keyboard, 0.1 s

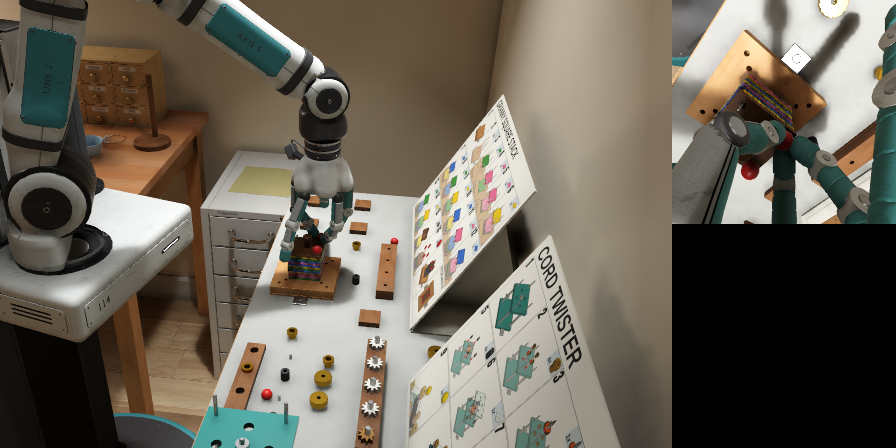R -10 572 978, 0 100 0, 94 0 -34, 8, tips 0 -12 145, 100 -32 140, 7 10 146, -7 10 146, -90 -29 145. Base. Camera 658, 1 49 87, 100 -3 0

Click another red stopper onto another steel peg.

> r1 s1 x8 thumb 0 -2 2 middle 1 1 2 ring -1 2 2
